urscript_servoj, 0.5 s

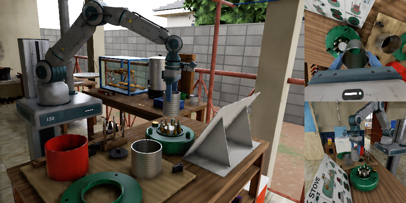R joints -22 41 13 75 -10 64 14, 589 301 1062, 0 0 -100, 38 -93 0, 74. Torso joints 591. Camera 1156 -418 1279, -67 70 -26, 72 69 2
servoj([-0.3800, 0.7216, 0.2285, 1.3141, -0.1663, 1.1234, 0.2377])
rq_move(84)
set_torso([0.591])

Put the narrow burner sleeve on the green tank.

servoj([-0.5182, 0.7561, 0.2246, 1.3960, -0.1790, 1.0079, 0.3903])
rq_move(98)
